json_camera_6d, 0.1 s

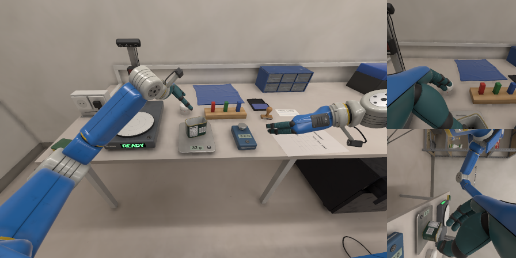R 278 -3 491, -38 7 92, -91 14 -38, 32, tips 15 24 124, 21 70 125, 4 70 125. L -32 -117 606, 63 43 64, 33 60 -73, 96, tips 15 10 124, 21 -103 125, 4 -104 125. Base. Head 0 40. Camera 714, 0 -77 -64
{"right": {"position": [0.278, -0.003, 0.491], "rotation": [0.160, 0.987, -0.010, -0.913, 0.144, -0.383], "gripper": 0.032, "thumb": [0.015, 0.024, 0.124], "index": [0.021, 0.070, 0.125], "middle": [0.004, 0.070, 0.125]}, "left": {"position": [-0.032, -0.117, 0.606], "rotation": [0.700, -0.672, -0.243, 0.329, 0.605, -0.725], "gripper": 0.096, "thumb": [0.015, 0.010, 0.124], "index": [0.021, -0.103, 0.125], "middle": [0.004, -0.104, 0.125]}, "base": [0.000, 0.000, 0.000], "head": [0.007, 0.693]}

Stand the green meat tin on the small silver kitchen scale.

{"right": {"position": [0.278, -0.003, 0.491], "rotation": [0.159, 0.987, -0.010, -0.913, 0.143, -0.383], "gripper": 0.032, "thumb": [0.015, 0.023, 0.124], "index": [0.021, 0.070, 0.125], "middle": [0.004, 0.071, 0.125]}, "left": {"position": [-0.044, -0.142, 0.579], "rotation": [0.701, -0.671, -0.242, 0.327, 0.605, -0.726], "gripper": 0.096, "thumb": [0.015, 0.011, 0.123], "index": [0.021, -0.103, 0.125], "middle": [0.004, -0.104, 0.125]}, "base": [0.000, 0.000, 0.000], "head": [0.007, 0.693]}
